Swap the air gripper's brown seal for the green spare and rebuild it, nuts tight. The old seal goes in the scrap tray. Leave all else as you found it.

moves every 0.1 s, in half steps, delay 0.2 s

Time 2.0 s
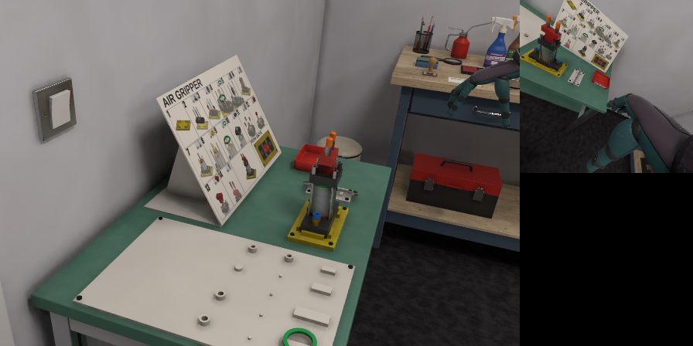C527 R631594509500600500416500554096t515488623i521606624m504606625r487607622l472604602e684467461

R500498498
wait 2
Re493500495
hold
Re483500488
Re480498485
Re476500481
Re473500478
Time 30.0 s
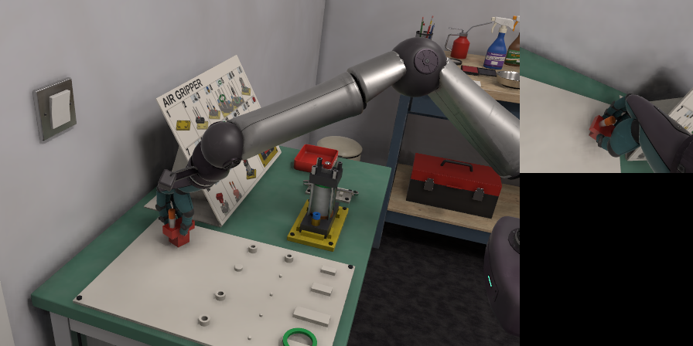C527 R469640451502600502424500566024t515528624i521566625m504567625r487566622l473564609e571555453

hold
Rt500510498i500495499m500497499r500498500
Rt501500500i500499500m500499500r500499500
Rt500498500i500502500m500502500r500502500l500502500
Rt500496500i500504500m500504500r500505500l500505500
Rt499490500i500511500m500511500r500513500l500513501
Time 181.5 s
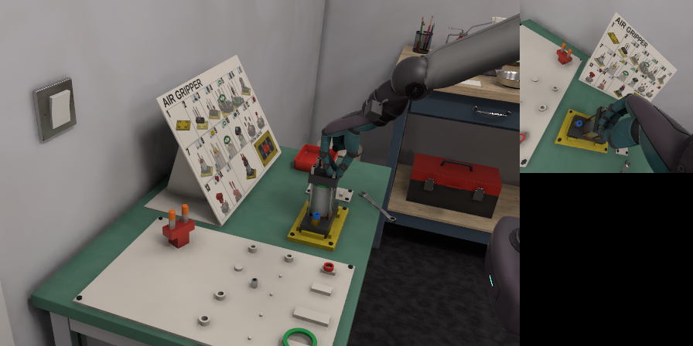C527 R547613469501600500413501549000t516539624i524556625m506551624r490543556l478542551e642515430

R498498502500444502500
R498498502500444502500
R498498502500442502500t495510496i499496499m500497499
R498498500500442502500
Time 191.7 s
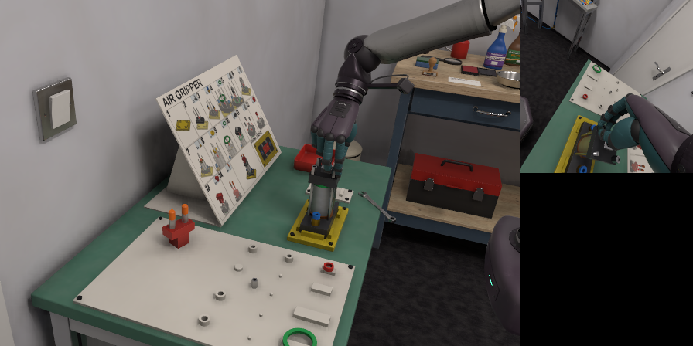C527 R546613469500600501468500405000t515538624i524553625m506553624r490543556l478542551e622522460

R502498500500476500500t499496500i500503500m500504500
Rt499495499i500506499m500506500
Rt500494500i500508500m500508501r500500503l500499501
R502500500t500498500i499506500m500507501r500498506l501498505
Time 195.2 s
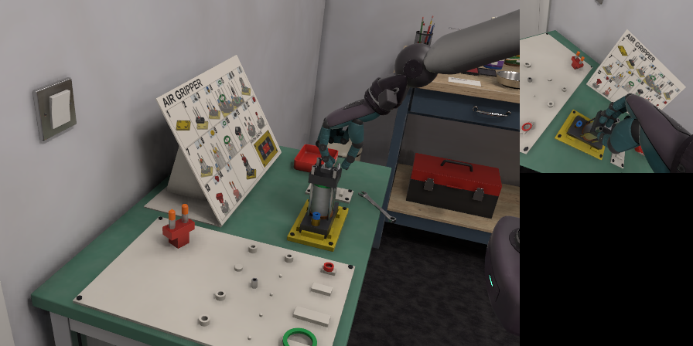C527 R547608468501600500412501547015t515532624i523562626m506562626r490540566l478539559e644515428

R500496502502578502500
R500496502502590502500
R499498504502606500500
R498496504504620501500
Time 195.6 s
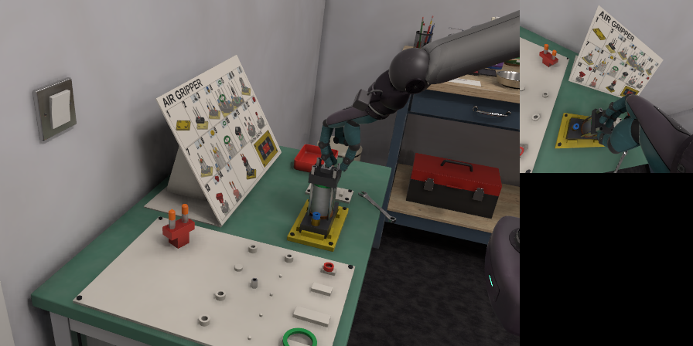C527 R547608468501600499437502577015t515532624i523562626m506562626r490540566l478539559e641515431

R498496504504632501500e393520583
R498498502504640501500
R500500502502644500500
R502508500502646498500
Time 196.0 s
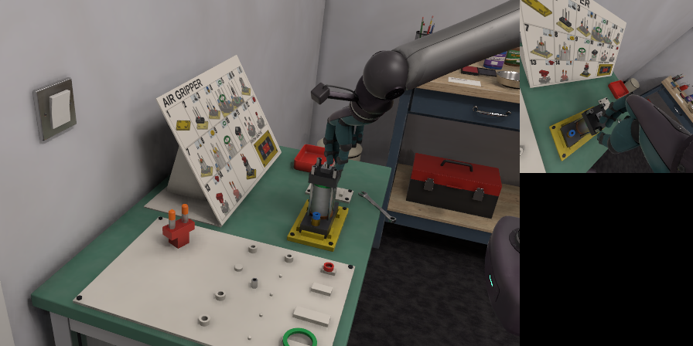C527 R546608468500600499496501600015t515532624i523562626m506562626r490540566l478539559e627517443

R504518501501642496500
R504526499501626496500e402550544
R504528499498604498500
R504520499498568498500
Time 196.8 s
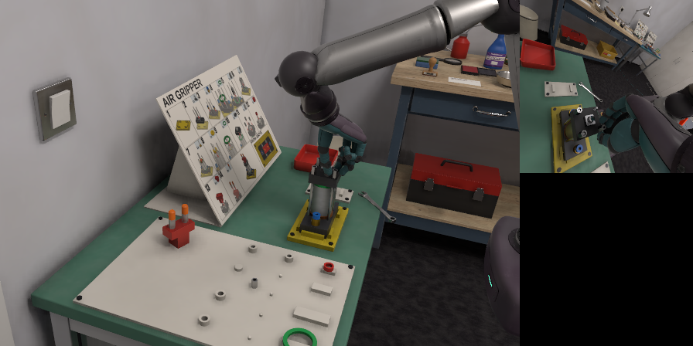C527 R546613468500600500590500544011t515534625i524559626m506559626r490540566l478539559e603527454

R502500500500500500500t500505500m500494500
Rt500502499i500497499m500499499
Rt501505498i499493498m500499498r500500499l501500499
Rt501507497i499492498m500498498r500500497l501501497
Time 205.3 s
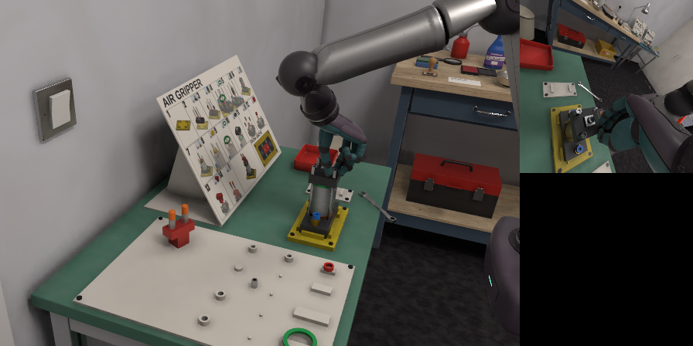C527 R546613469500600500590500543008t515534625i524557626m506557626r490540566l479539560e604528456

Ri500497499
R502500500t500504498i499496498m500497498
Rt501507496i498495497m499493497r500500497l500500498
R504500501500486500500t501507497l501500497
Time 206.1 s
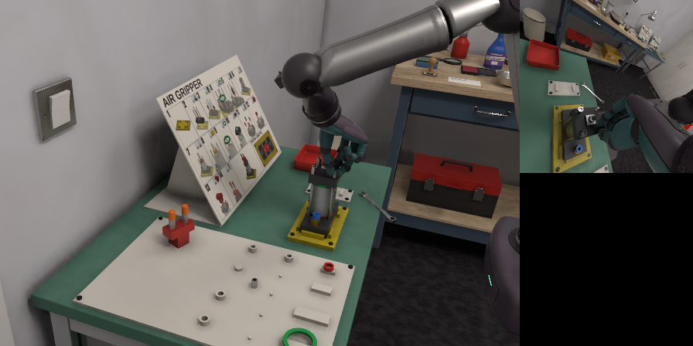C527 R546613469500600500578500563001t515538624i524554626m506553625r490540562l479539557e607525454

R504498501500354500500t501510497i498493497m500496498r500500497l500500498
R504498501502358500500l500500498
R504498499502368500500t501512496i498493497m500495498r500501497l500501498
R504498499504380501500l500501498
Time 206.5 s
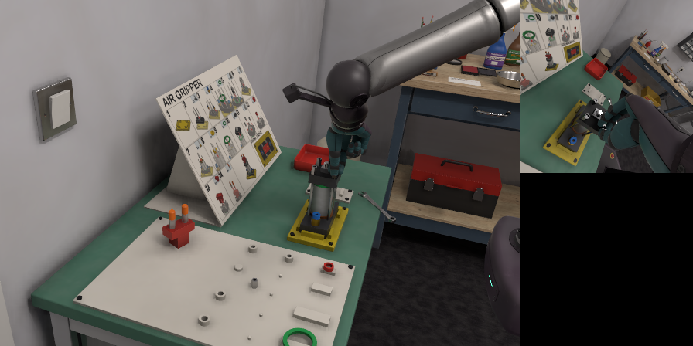C527 R546613469500600498512502599000t515538624i524553625m506553625r490540559l479540554e624518447

R502498498502398500500r500501498
R502498500502412502500r500501499
R502498500502426502500t501511496l500501499
R502498500500434502500
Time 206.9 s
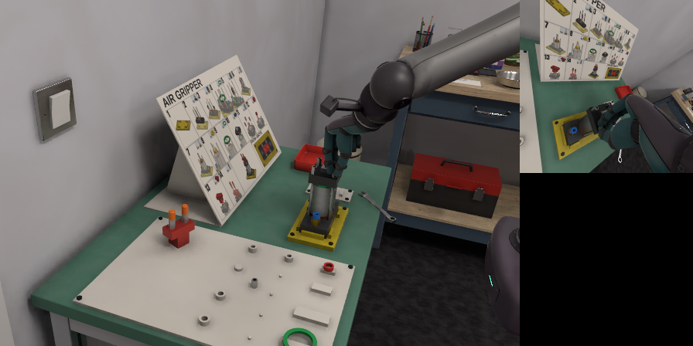C527 R547613469501600499453501588000t515539624i524554626m506553625r490541557l478541552e637515436

R502498500500440502500i498492497r499501499
R502498500500442502500
R500498500502444502500t501509497m500496498
R500498500502444500500t501510497
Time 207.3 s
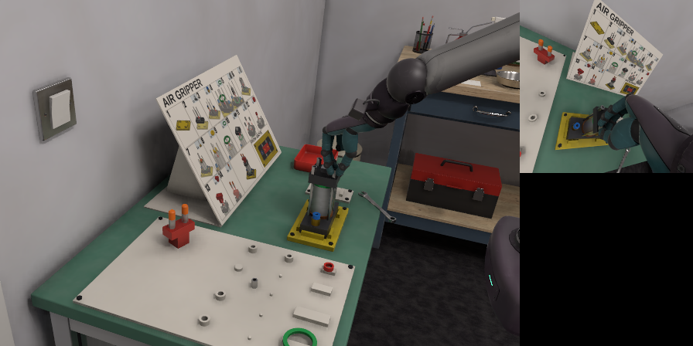C527 R547613469500600499426501567000t515539624i524554626m506553625r490542556l478542551e641515431

R500498500502444500500i498491497
R500498500500444500500t500509497i498492497
R500498500500444502500
R500498500500444502500i498493498
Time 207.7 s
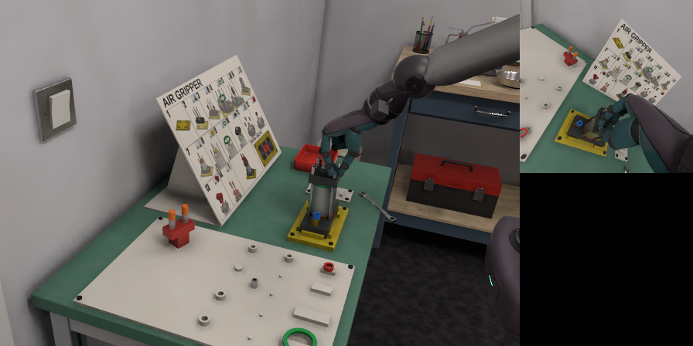C527 R547613469501600500409501542000t515539624i524554626m506553625r490542556l478542551e642515430

R500498500500444502500t501510496
R498498500500442502500
R498498500500440502500t501507498i498494498m500497499
R500498500500438502500t501508498
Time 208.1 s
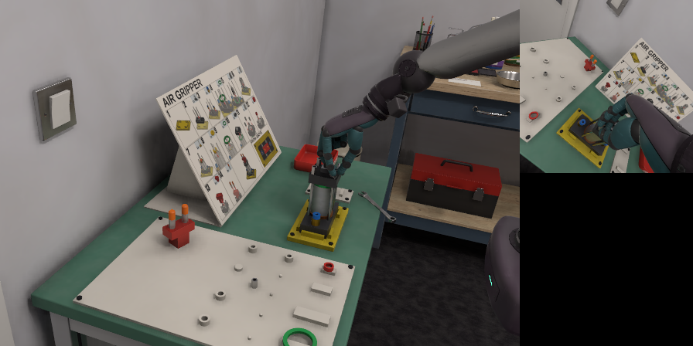C527 R547613469501600500401501513000t515538624i524553626m506553625r490542556l478542551e640515433

R500498500500432502500e482506558
R500498500500422500500i499496498
R500498500500408500500
R500498500500392500500
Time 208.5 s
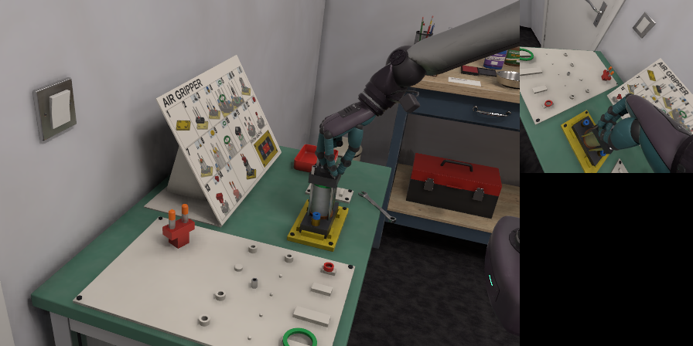C527 R547613469500600500403500476000t514537625i524552626m506553625r490542556l478542551e638515441

R500498500498376502500t502511497
R500498500498364502500t502512496i498495499
R500498500498356500500t502514495i498495498m500497498
R500500500500366500500t501509497i499496499m500498499
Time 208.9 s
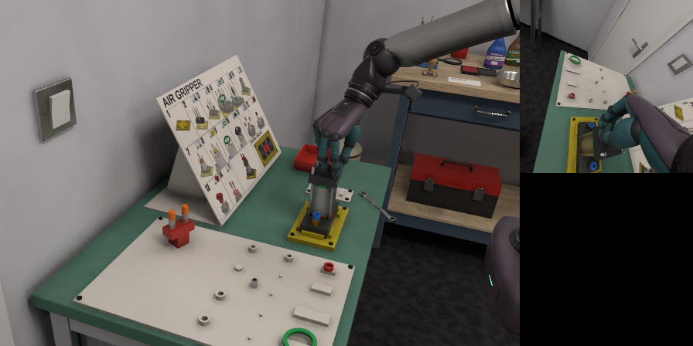C527 R547612469500600500436500423001t515537625i524553626m506552625r490542556l478542551e631520459

R500500500500406500500t500502500i500499499m500499500
Rt500498500i500501499m500502500
Rt499496500i500503499m500504500
Rt499493500i500507500m500509500r500500501l500500501
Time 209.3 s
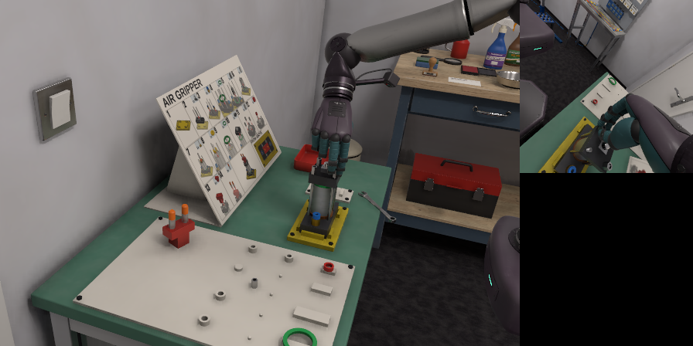C527 R546612469499600499489499401003t515536625i524554626m506553626r490542556l478542551e623527471

Rt500494500i500508500m500510500r500500503l501498503
Rt500498500m500506500r500499503l501497504
Rt500501499i500502500m500502500r500498507l500499503
Rm500499500l500500502
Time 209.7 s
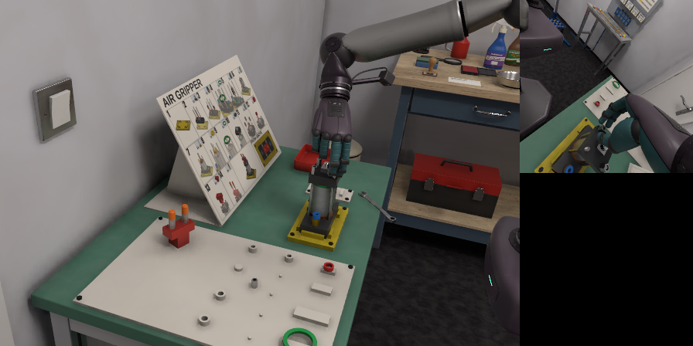C527 R546612469500600500492500400017t515530625i524562625m506562625r490542559l478540554e622528472

Rr500500504l500500502
Rr500500502
Rr500500502l501500502
hold
Rl501500502
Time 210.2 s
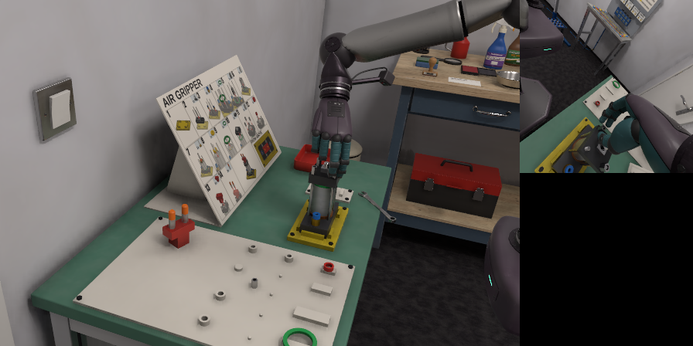C527 R546613469500600500492500400015t515532624i524562625m506562625r490540565l478540557e622528472

hold
R502496500500504500500
R502486500500520500500l500500501
R504478501500546500500
R504472501502582500500
R504474499502612500500
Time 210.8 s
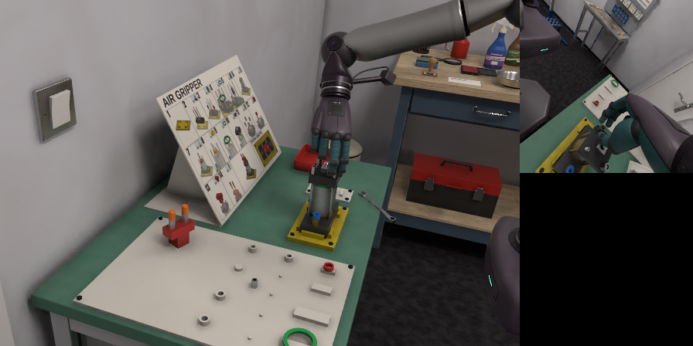C527 R546611469500600500483500402015t515532624i524562625m506562625r490540566l478539559e624526470

R504482499500630500500
R504490501500638500500
R504496501500640500500
R504498501500636502500
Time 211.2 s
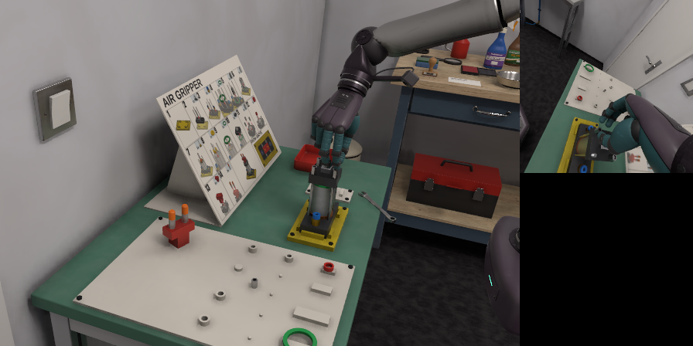C527 R546608469501600500427501432015t515532624i524562625m506561625r490540566l478539559e634518453

R504498501502624502500
R504498501502610502500
R502498500502596502500
R500498500502584502500
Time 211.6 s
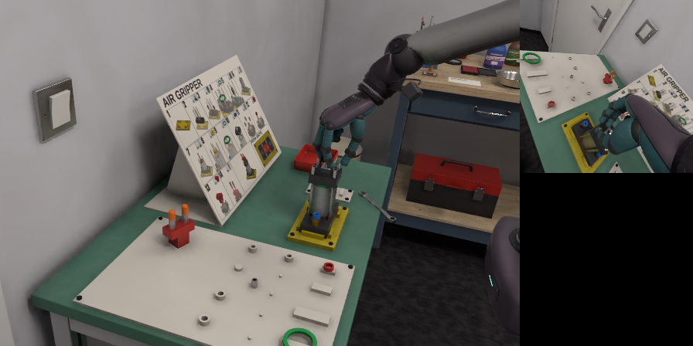C527 R547608469502600500400502496015t515532624i524562625m506561625r490540566l478539559e640515434

R500498498502576502500
R500498500502570502500
R500498498502568502500
R498496500502570502500e497502490
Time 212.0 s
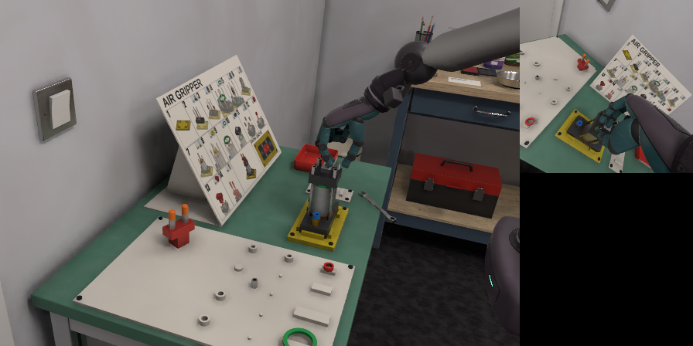C527 R547608469502600500408502539015t515532624i524562625m506561625r490540566l478539559e643515427

R498498500502570502500
R500498502502572502500
R500498502502580502500
R499496504502588502500
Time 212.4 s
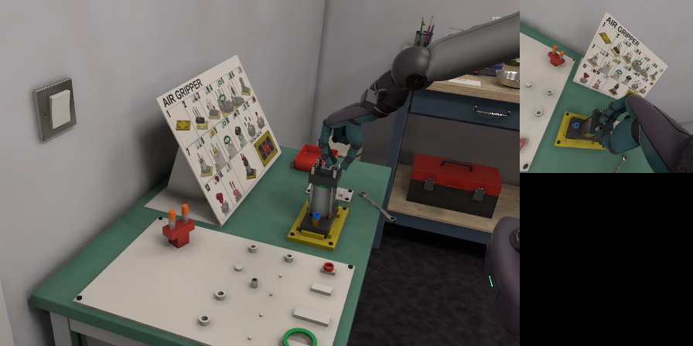C527 R547608468502600500428501570015t515532624i524562625m506561625r490540566l478539559e643515427

R498494504502600502500
R497494506504616502500
R498496504504630501500
R499500504504640501500
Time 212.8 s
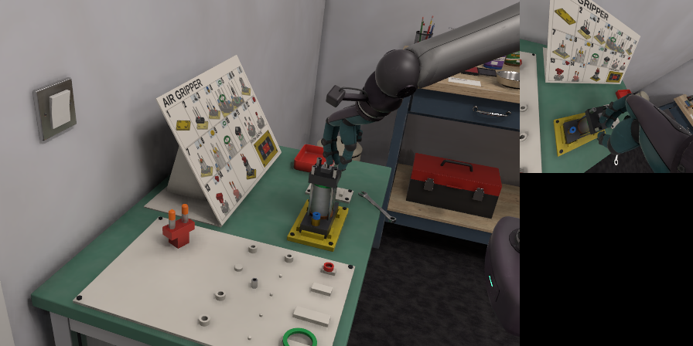C527 R547608468500600499473501596015t515532624i524562625m506561625r490540566l478539559e636516443

R500504500502644498500e365552581
R502512498502644496500
R504520499501638496500e387552536
R504528499501622496500e407538502
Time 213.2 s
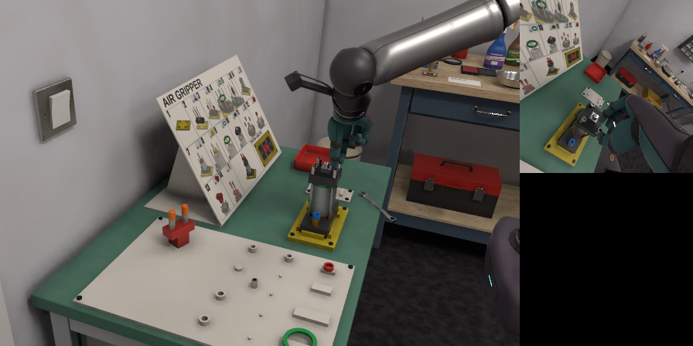C527 R546608469498600500548501588015t515532624i524562625m506561625r490540566l478539559e617523458

R504526499501596496500e432524483
R502516498500560498500e458514482
Re479506489
hold
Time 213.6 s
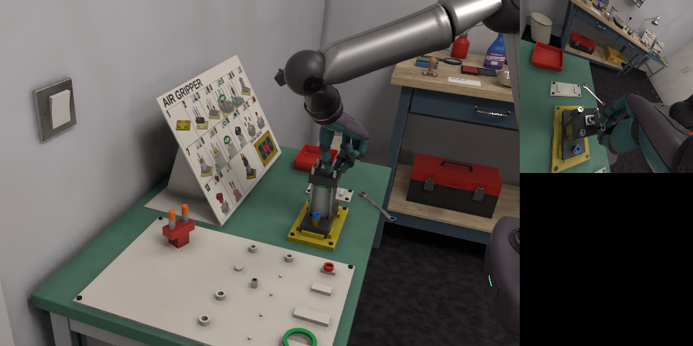C527 R546612469500600501588500548015t515532624i524562625m506561625r490540566l478539559e605528457

hold
hold
R502500500
hold
hold
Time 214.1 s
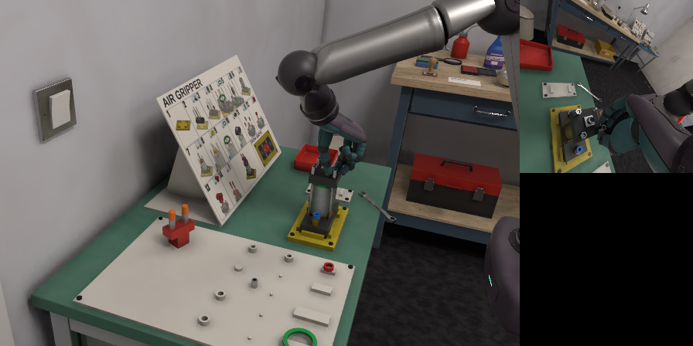C527 R546612469500600500590500544015t515532624i524562625m506561625r490540566l478539559e604528457

Rt500503500i500495500m500495500
hold
Rt500503501i500495500m500495500
Rt500503501i499494500m500495500
Rt500504500m500495500
Rt500506500i500497500m500500499
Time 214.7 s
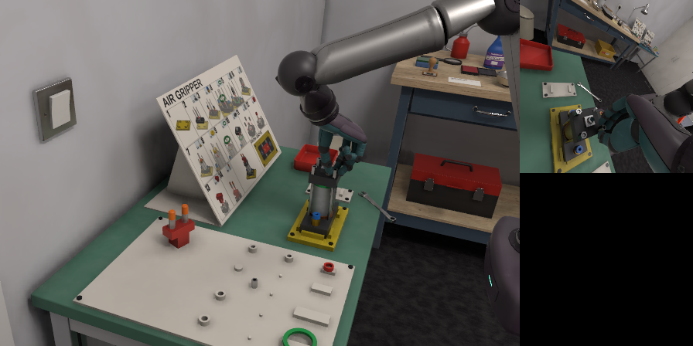C527 R546612469500600500590500544007t515535624i524557626m506557625r490540566l478539559e604528457

R502500500500484500500t500502499i500497499m500499499
R502500500498442500500t501506498i499495498m500497498
R504500502498400502500t501510497i498493498m500494498r500500497l501500498
R504500501498370502500t501512496i498493497m500493497e583456468
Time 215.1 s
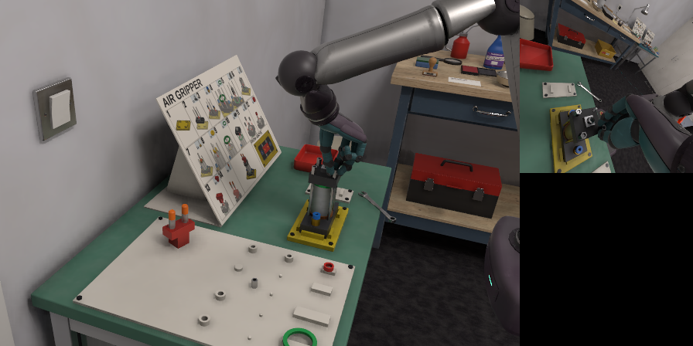C527 R546612469500600500588500548003t515537625i524555626m506556625r490540566l478539559e605527456

R504498501500356502500l501501497
R504498501502352500500t502512496r500500497l501500497
R504498501502356500500m499494498
R504498501504368501500r500500497l500500498
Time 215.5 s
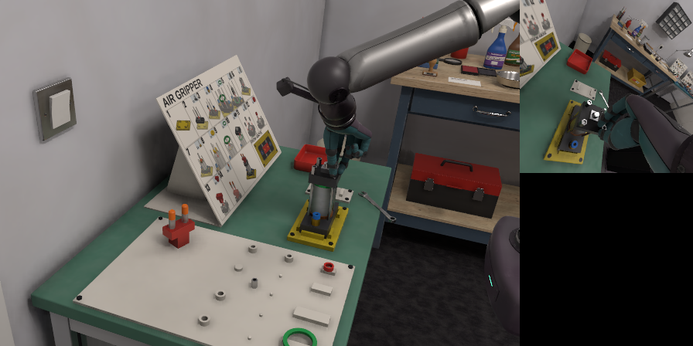C527 R546612469499600498538502593001t515538624i524553625m507554625r490540563l479540557e620520450

R504498501504382501500
R504498501502400500500m500496498r500501497l500500498
R504498501502416502500
R502498502500428502500t501512496r500501497l500501498
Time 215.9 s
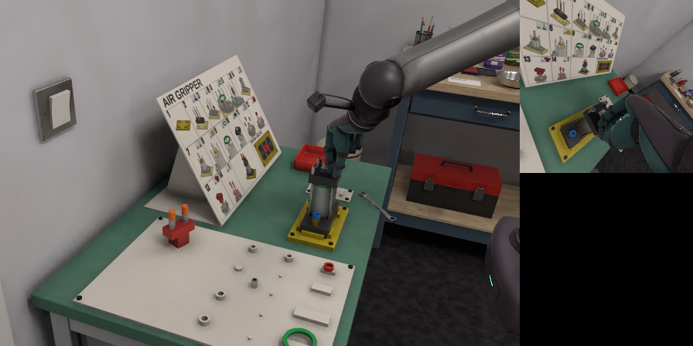C527 R547612469501600499468501595000t515538624i524553625m506552625r490540560l479540554e635515438

R502498502500436502500
R502500502500440502500
R502498502500442502500i498493498r500501499l500501499
R502498502500442502500
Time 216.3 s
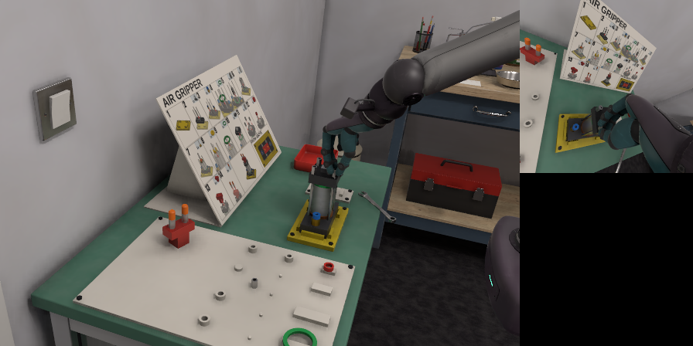C527 R547613469501600499433501574000t515538624i524554625m506553625r490541557l478541552e641515431

R502498502502444502500
R500500502502444502500
R500500502502444500500
R500500502500442500500
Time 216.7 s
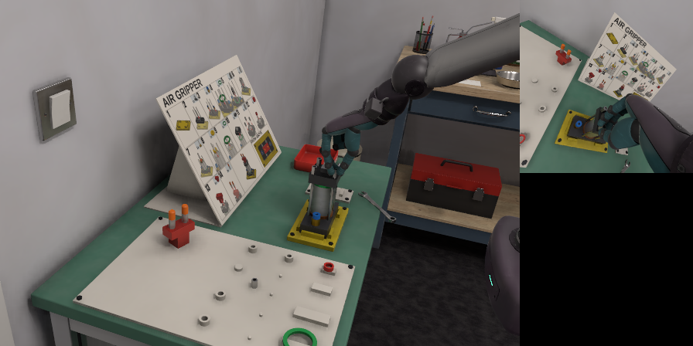C527 R547612469501600499413501550000t515539624i524554626m506553625r490542556l478542551e642515429

R500498502500442502500
R500498502500442502500
R500498502500442502500
R500498502500440502500
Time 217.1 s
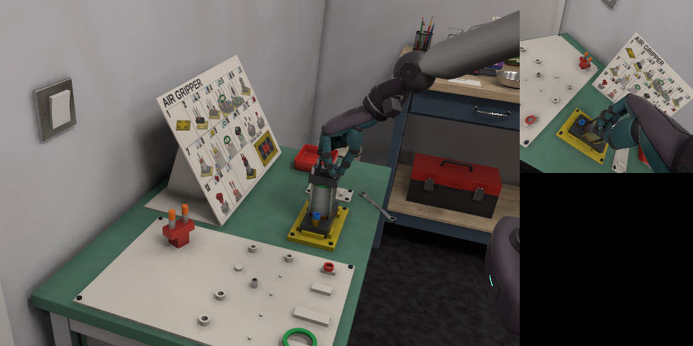C527 R547612469501600500402501521000t515539624i524554626m506553625r490542556l478542551e641515432

R500500502500434502500
R500500502500426502500e483510570
R500500502500414502500
R500498502500398502500
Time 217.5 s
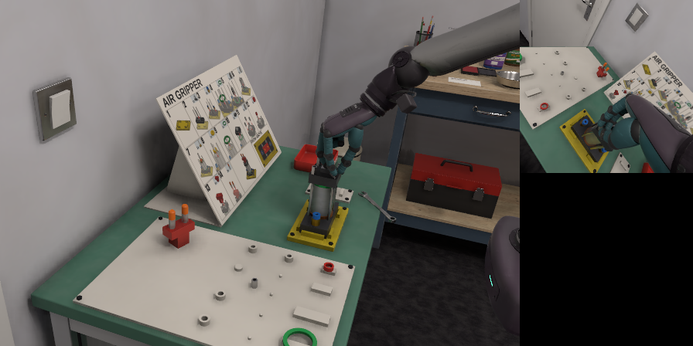C527 R547612469501600500401501487000t515539624i524553626m506553625r490542556l478542551e638515439

R500498502500382502500
R500500502500366500500
R500500502500356500500
R500500502500350500500
